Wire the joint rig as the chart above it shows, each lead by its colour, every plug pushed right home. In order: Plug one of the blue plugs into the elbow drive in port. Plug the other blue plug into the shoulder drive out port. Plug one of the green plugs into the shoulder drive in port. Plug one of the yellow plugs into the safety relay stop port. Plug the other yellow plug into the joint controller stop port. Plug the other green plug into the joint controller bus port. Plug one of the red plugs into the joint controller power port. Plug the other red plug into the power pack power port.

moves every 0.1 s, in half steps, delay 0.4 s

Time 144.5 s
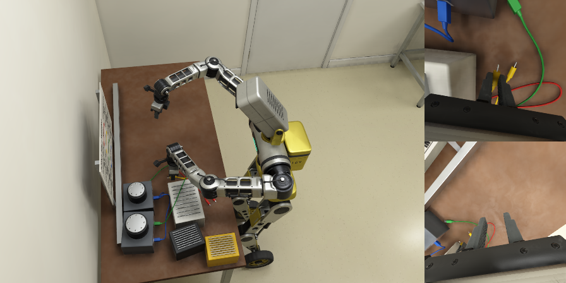C554 R454863550484598506534500594033e521816589 L475913486494599489490511599012e521844436

hold
hold
hold
L496490500501500502500
L490480498500502506500
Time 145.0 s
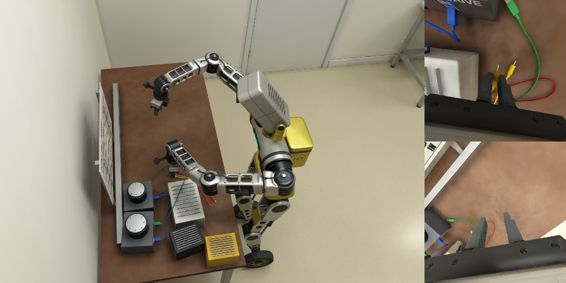C554 R454859550484598506534500594033e521809589 L475909486494599489490511599012e521838437

L488470496502502510500
L485464495503502512500
L484460498501502513500
L484458498501502513500
L486458497501502513500
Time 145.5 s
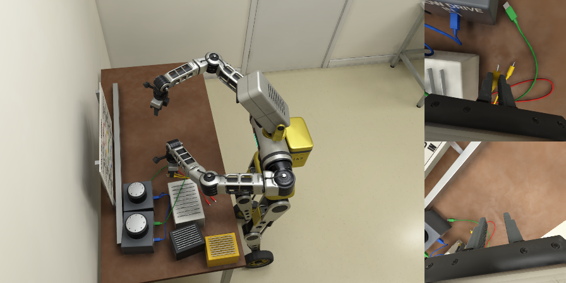C554 R454859550484598506534500594033e521809589 L473906486491599489490510599012e521837436

L488458496503502512500
L488458496503502512500
L488460496501502513500
L486458497502502514500
L486458497502504514500
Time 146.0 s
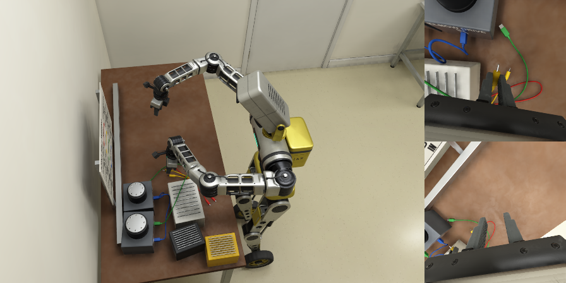C554 R454859550484598506534500594033e521809589 L469895485479597491491507599012e520830431

L486458497502504514500
L488458496504502514500
L490458496504502514500
L491458493501502513500
L493458494501502513500
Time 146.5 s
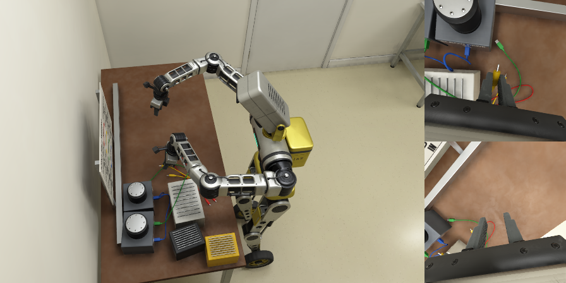C554 R454859550484598506534500594033e521809589 L466883484466594493493505600012e520823426

L493458494502502514500
L494462496503502512500
L494466496502502510500
L494474496501502508500
L497482499500502506500
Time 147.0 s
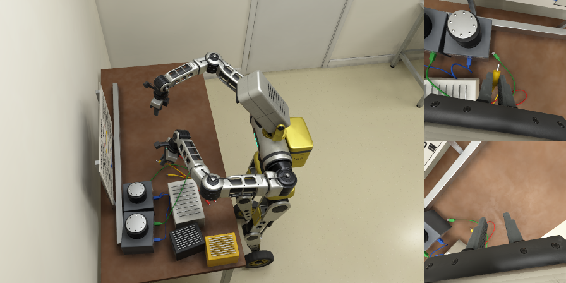C554 R454859550484598506534500594033e521809589 L463872483454589496495501600012e521817421

hold
hold
L500500500
hold
hold
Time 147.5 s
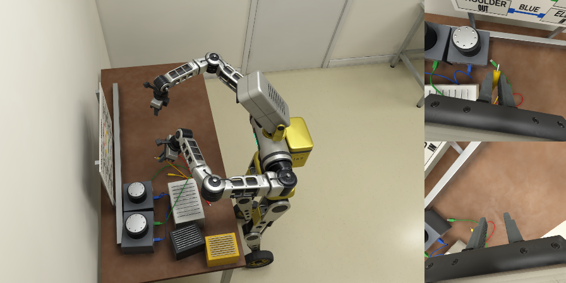C554 R454859550484598506534500594033e521809589 L462864482447585498496500600012e522813418

L501490502501500502500
L501478502502502504500
L504466498504502505500
L507460497504502505500
L509458501504504505500
L512460502505504507500
L513460501503504507500
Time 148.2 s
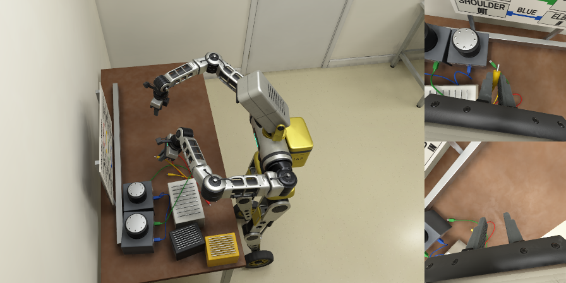C554 R454859550484598506534500594033e521809589 L462862483445584499497499600012e522812417

L513460501503502507500
L515462500505502507500
L514464498505504507500
L516466498504504505500
L519468499506504504500
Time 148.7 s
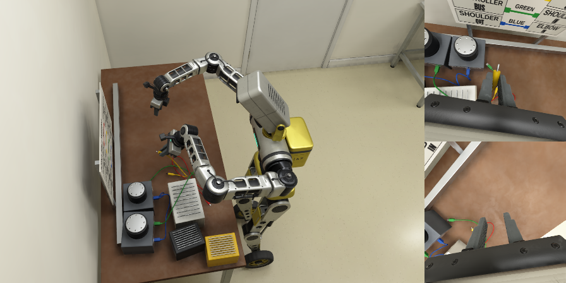C554 R454859550484598506534500594033e521809589 L465851482441580504501495600012e524807413

L522470502507504501500
L524470501507506501500
L526470500508508499500
L528470499508506499500
L530472500508506499500
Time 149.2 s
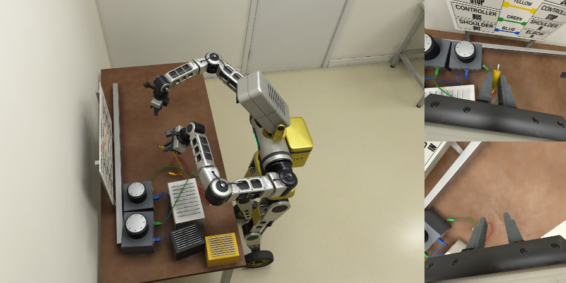C554 R454859550484598506534500594033e521809589 L469841482437577510504490599012e526803408

L532472500508508499500
L536474498508508499500
L536478498508506499500
L534482499508506499500
L530484500506506500500
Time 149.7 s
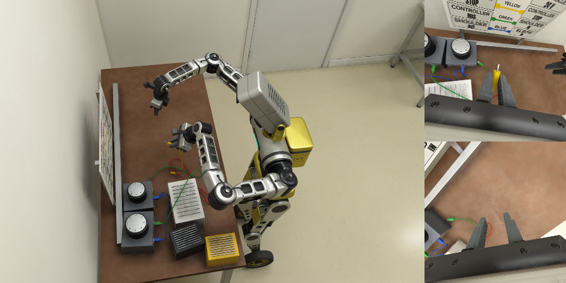C554 R454859550484598506534500594033e521809589 L477833482437576519510483598012e530801402

L524488501504504498500
L518492501504502498500
hold
hold
hold
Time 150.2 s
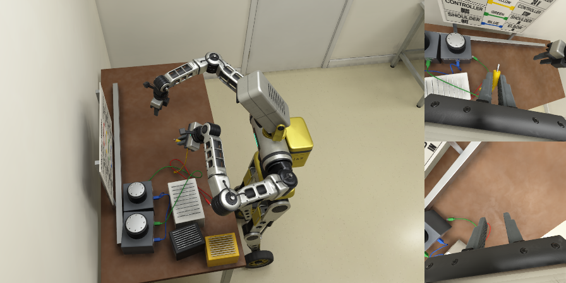C554 R454859550484598506534500594033e521809589 L486827482439574529516476596012e533801396

L500500500
hold
hold
hold
R507504495495502498504 L500496500
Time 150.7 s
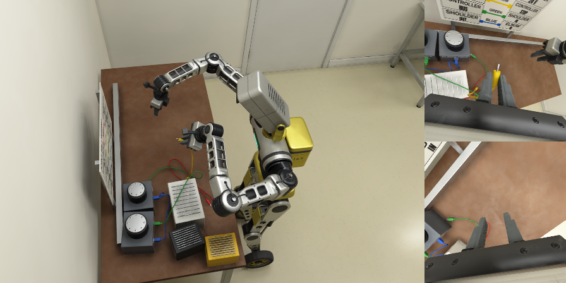C554 R454859550484598506534500594033e521809589 L489826482440574531517474595012e534800396

R515510489489506494500 L500492500
R523514482485510489500 L500488500
R528518478479512487500 L500486500
R529520475477512486500 L500484500
R528518473477512486500 L501484502
R529518475477514486503 L501484502
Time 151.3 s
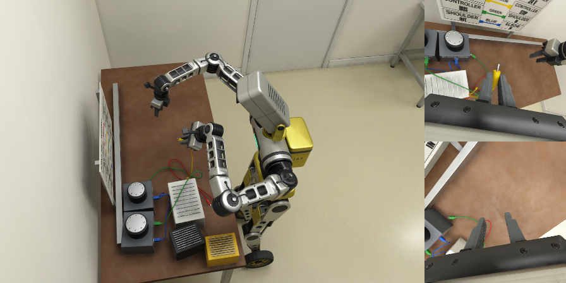C554 R456860549486599502536503593037e522810590 L489825482440574531517474595012e534800396

R529518477477514486500 L500484500
R529520475477514486496 L500482500
R530520474477514486500 L500482500
R530520474477512486500 L500484500
R529518475477512486500 L500486500
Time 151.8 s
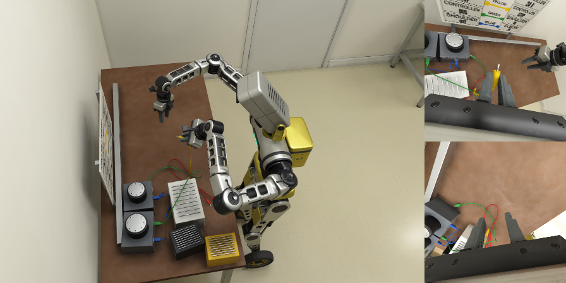C554 R464865542498599483549516586040e524814593 L489821482440574531517474595012e534798396

R528516473477514486500 L500484500
R530516474477514486500 L500484500
R529518475478512488505 L500482500
R527518476476512488500 L500482500
R526516474475514487497 L500484500
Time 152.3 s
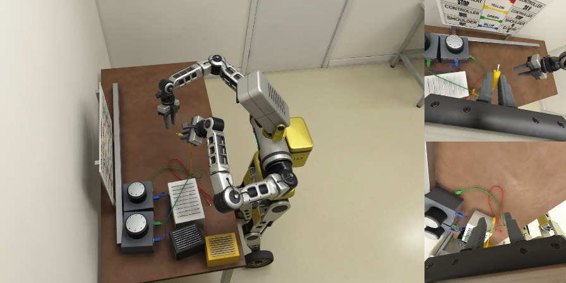C554 R472870535507592462562526574036e527819597 L489817482440574531517474595012e534796397

R528516473477514486500 L500484500
R529514475477512486500 L500484500
R528514478477512486500 L500484500
R526516478477514486500 L500484500
R526516478477514486500 L500482500
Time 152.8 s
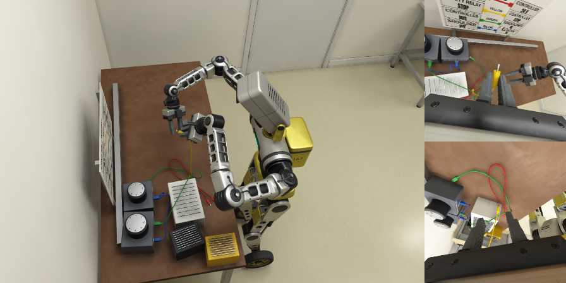C554 R479875528512580441574533559041e532824601 L489812482440574531517474595012e535794398

R526516478477512486500 L500482500
R523516477478512488505 L500484500
R521512478480512489500e511506506 L500486500
R521510483483510490500 L500488500
R517506489485508491497 L502492499
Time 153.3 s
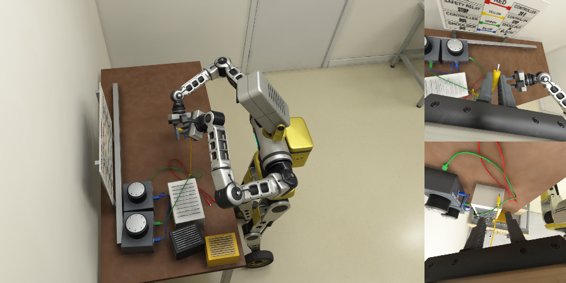C554 R487879522513563424585533541038e537829605 L489807482440574531517474595012e535792399

R512506493491506493500 L500494500
L500496500
hold
hold
R500500500
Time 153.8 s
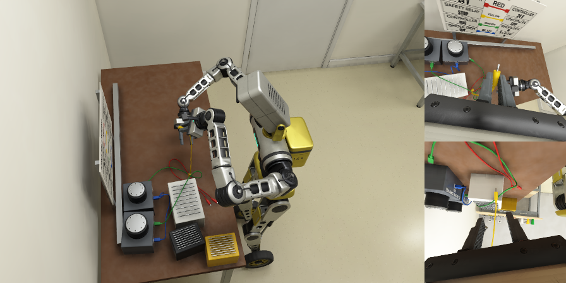C554 R493883517510547413592529527040e540832606 L489804482440574531517474595012e536790400

hold
hold
hold
hold
R501504491497500499500 L500498500
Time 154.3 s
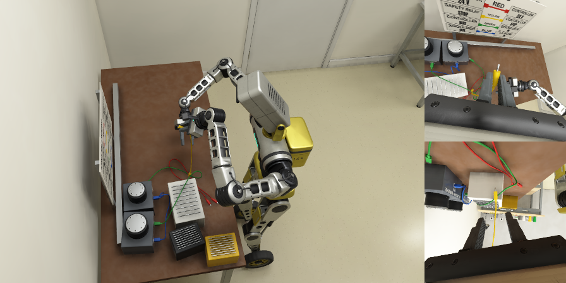C554 R493883516510546412592529525040e541832607 L489803482440574531517474595012e536790400

R503508481497502497500 L500494500
R504510472497504493500 L500490500
R506512467496506491503 L501488502
R504514464494506492500 L500488500
R504514464495506493500 L500488500
R504514464495506493495 L500488500
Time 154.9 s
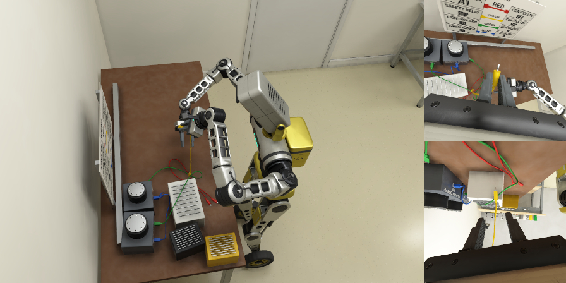C554 R494884513510544411593528524040e540833606 L489803482440574531517474595012e536790400

R505514461494506492494 L500488500
R506516463494506492500 L500488500
R505516465496506491500 L500488500
R506512467497504493500 L500488500
R504510472496504495500 L500490500
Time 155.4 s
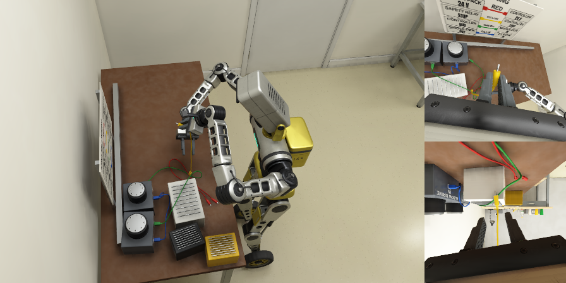C554 R495888503508539408596521518037e536837603 L489799482440574531517474595012e536789401

R504508479496504495500 L500494500
R501506487 L500496500
R501502493
hold
hold
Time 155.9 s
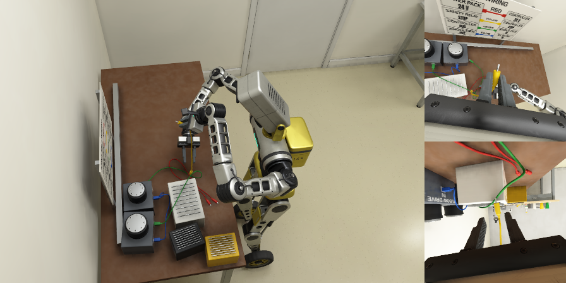C554 R496891494506535407598515512037e532842599 L489797482440574531517474595012e537787402

hold
hold
hold
R503502497
R505504491501500497503
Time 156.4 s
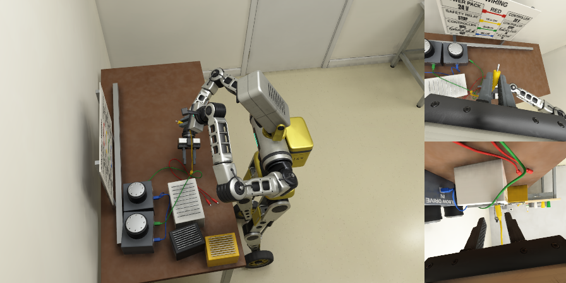C554 R496892493506534406598514512037e531843598 L489796482440574531517474595012e537787402

R509506485e489496494
R509506481501502497494
R508508477503502497500
R507508475501500497493
R505510476
R505510476
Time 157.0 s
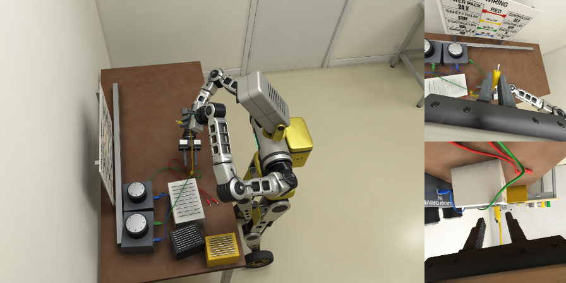C554 R498893491506535406598513512040e530843597 L489796482440574531517474595012e537787402

R502508478
R501508482
R499506487
R499504492502502499503
hold
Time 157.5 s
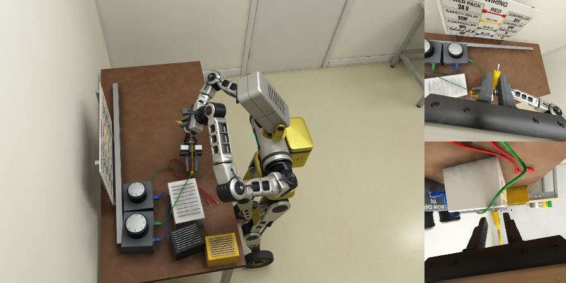C554 R499895484507535407599511511031e527845594 L489796482440574531517474595012e537787402

R501500497500500500496
hold
hold
hold
hold
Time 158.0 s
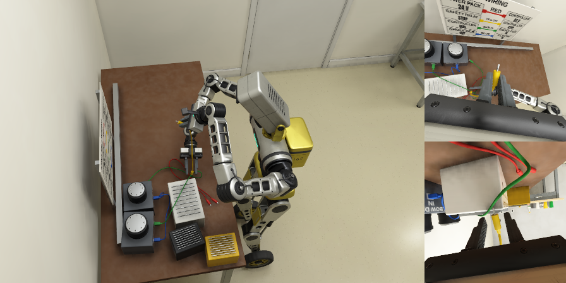C554 R499896482506536407599511511034e525846591 L489796482440574531517474595012e537787402

R501500502500500500470
hold
R500500500
hold
hold
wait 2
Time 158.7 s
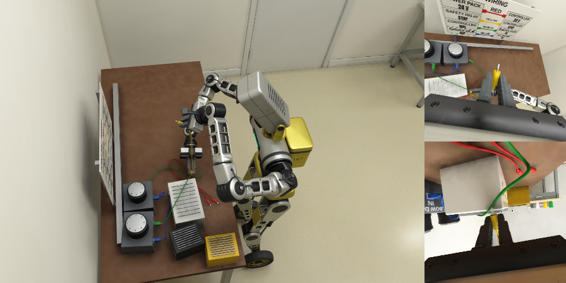C554 R499896482506536407599511511012e525846591 L489796482440574531517474595012e537787402

hold
R504494500502496504500 L502508488501500497500
R510490502505494507500 L504518474503500497500
R513486501508490510500 L509526459504498494500
R517484499509486511500 L512532450502496490500
R516482498510484513500 L513536447504496490500
R516482498512484512500 L513538449504498490500
R518482497512486512500 L515538448504498490500
R518484497510486513500 L515540448502496490500
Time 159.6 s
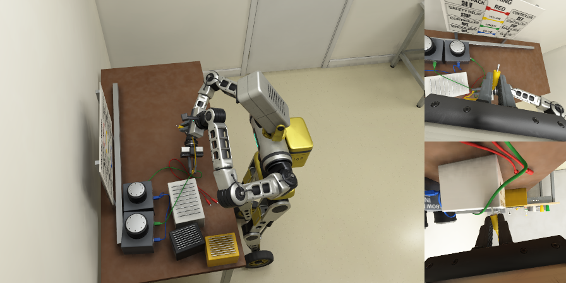C554 R501895482509539408598515515012e524842592 L490800477442575532515472595012e538790397

R517486495509484511500 L518540449502496490500
R515488494511484511500 L516540450505498491500e535528453
R515492494512484512500 L514540451505498491500
R515494494510486513500 L514542451504496490500
R513498495510486513500 L515542453502498490500
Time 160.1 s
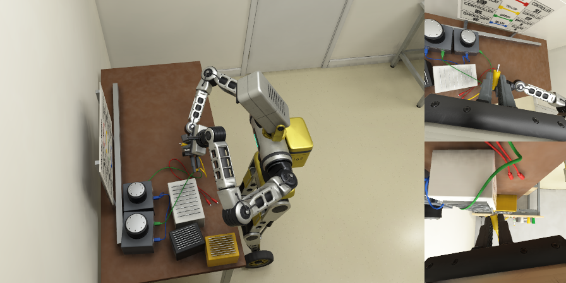C554 R506890481515550414592525531012e520833590 L494810463448579533509467594012e543799384

R513500495510486513500 L518542454502498490500
R516502491512484512500 L519540453502498490500
R515502489512484512500 L520538450501500493500
R514502488510486513500e483462464 L522540450501500493500
R514502486510486513500 L522542450501500491500
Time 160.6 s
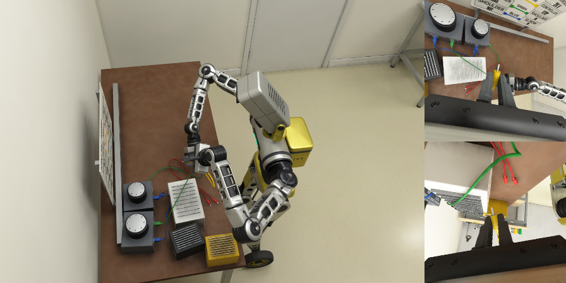C554 R510888480521560423583531546012e516824585 L498821449454582535504463593012e553808372

R515502485512486512500 L524544449501500491500
R515500483512486512500 L523542447501500493500
R516500480510486513500 L526542448501500493500e563514480
R516502480510484513500 L528542452501500491500
R515504479510484513500 L530542453501498491500
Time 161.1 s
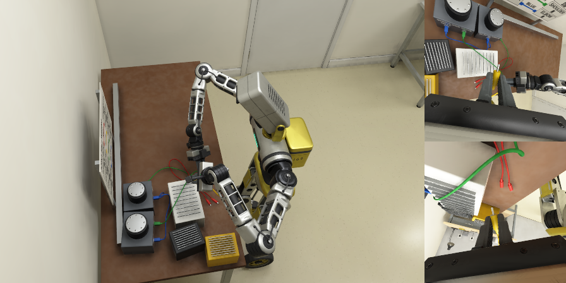C554 R514888477523570432571535561012e511815576 L504833436460584536501461592012e565817364

R514502477510486513500 L530544453501498491500
R513502475510486513500 L531542455501500493500
R512502476512486512500 L531542459501500493500
R512502476512486512500 L529542460501500491500
R512502476509486511500 L531542461501500491500
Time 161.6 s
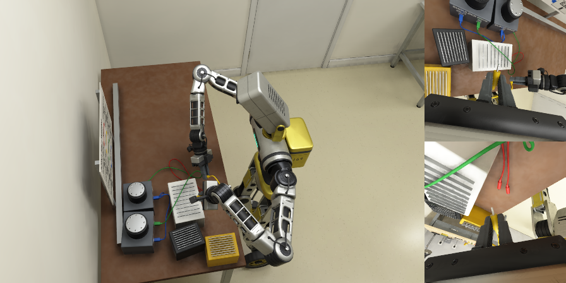C554 R519889471522580444555537575012e508803559 L512846421467587537497460591012e585822358

R512502476509484511500 L532544463503500492500
R512500478510484513500 L534544466503500492500
R510500478510486513500 L533544471501498491500
R508500477510486513500 L535544475499498492500
R505502476510486513500 L536540478500500494500
